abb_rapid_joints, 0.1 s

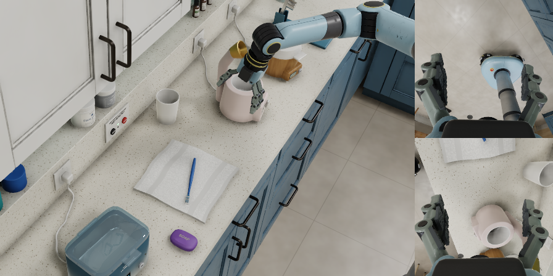R joints -4 71 99 63 -77 -32, 413 -569 223, 23 -9 -97, 64 -74 22, 104. L joints 49 0 51 0 -99 0, 615 241 161, 0 0 -100, 0 -100 0, 104. Torso joints 631. Camera 965 681 1430, -25 -65 -71, -96 27 9
T_ROB_R: MoveAbsJ [-3.6,71.0,99.0,63.1,-77.0,-32.2], vmax, fine, tool0;
T_ROB_R: g_MoveTo 104.0;
T_ROB_L: MoveAbsJ [48.5,0.0,51.0,0.0,-99.4,0.0], vmax, fine, tool0;
T_ROB_L: g_MoveTo 104.0;
Set_torso [631.4];

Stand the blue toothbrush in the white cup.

T_ROB_R: MoveAbsJ [4.0,59.6,98.6,52.2,-84.5,-40.3], vmax, fine, tool0;
T_ROB_L: MoveAbsJ [48.6,0.0,50.9,0.0,-99.3,0.0], vmax, fine, tool0;
